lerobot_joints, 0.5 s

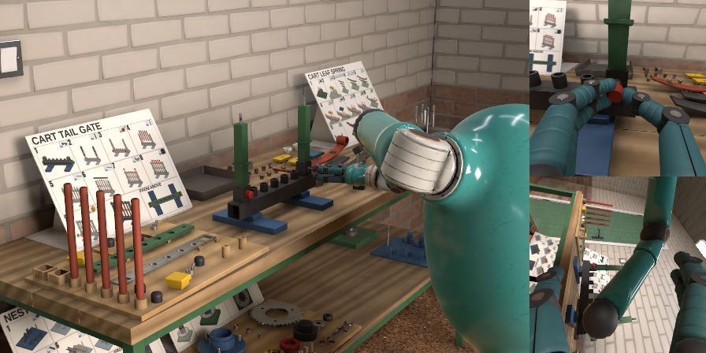R joints 79 95 -122 129 41 65 -9, 287 -174 962, 23 95 21, -24 -15 96, 126, tips 0 -75 146, 12 74 147, -12 74 147. L joints 120 -6 -126 57 -139 88 41, 652 -90 948, 95 31 -3, 31 -95 -1, 7, tips 0 13 144, 12 -10 146, -12 -14 146. Torso joints 435. Base. Camera -831 1351 1523, 74 -62 -28, -64 -77 -1
{"right_j1.pos": 79.2, "right_j2.pos": 95.1, "right_j3.pos": -121.8, "right_j4.pos": 128.9, "right_j5.pos": 40.5, "right_j6.pos": 65.5, "right_j7.pos": -8.9, "right_grip.pos": 100, "right_thumb_x.pos": 0.0, "right_thumb_y.pos": -75.0, "right_thumb_z.pos": 145.6, "right_index_x.pos": 11.5, "right_index_y.pos": 73.7, "right_index_z.pos": 146.7, "right_middle_x.pos": -11.5, "right_middle_y.pos": 73.7, "right_middle_z.pos": 146.7, "left_j1.pos": 120.1, "left_j2.pos": -6.4, "left_j3.pos": -126.4, "left_j4.pos": 57.1, "left_j5.pos": -138.8, "left_j6.pos": 88.4, "left_j7.pos": 41.3, "left_grip.pos": 6, "left_thumb_x.pos": 0.0, "left_thumb_y.pos": 12.5, "left_thumb_z.pos": 144.5, "left_index_x.pos": 11.5, "left_index_y.pos": -9.8, "left_index_z.pos": 145.8, "left_middle_x.pos": -11.5, "left_middle_y.pos": -13.9, "left_middle_z.pos": 146.3, "t1.pos": 435.1, "forward.pos": 0.0, "left.pos": 0.0, "turn_left.pos": 0.0}

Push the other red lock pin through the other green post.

{"right_j1.pos": 79.2, "right_j2.pos": 95.0, "right_j3.pos": -121.8, "right_j4.pos": 128.7, "right_j5.pos": 40.6, "right_j6.pos": 65.5, "right_j7.pos": -8.8, "right_grip.pos": 100, "right_thumb_x.pos": 0.0, "right_thumb_y.pos": -74.9, "right_thumb_z.pos": 145.6, "right_index_x.pos": 11.5, "right_index_y.pos": 73.6, "right_index_z.pos": 146.8, "right_middle_x.pos": -11.5, "right_middle_y.pos": 73.6, "right_middle_z.pos": 146.8, "left_j1.pos": 119.2, "left_j2.pos": -6.6, "left_j3.pos": -126.9, "left_j4.pos": 54.7, "left_j5.pos": -139.2, "left_j6.pos": 86.7, "left_j7.pos": 40.5, "left_grip.pos": 0, "left_thumb_x.pos": 0.0, "left_thumb_y.pos": -15.5, "left_thumb_z.pos": 128.5, "left_index_x.pos": 11.5, "left_index_y.pos": 10.4, "left_index_z.pos": 136.7, "left_middle_x.pos": -11.5, "left_middle_y.pos": 15.2, "left_middle_z.pos": 130.2, "t1.pos": 435.1, "forward.pos": 0.0, "left.pos": 0.2, "turn_left.pos": 0.0}
